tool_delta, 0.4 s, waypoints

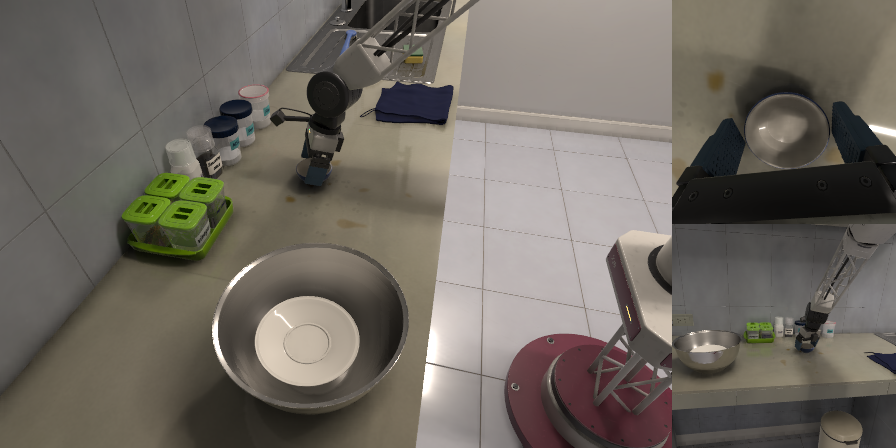R -68 557 802, -31 95 -4, -13 0 99, 94. Camera 592, -2 68 74, 100 2 0

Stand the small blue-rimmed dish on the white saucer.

R499500504500500500479
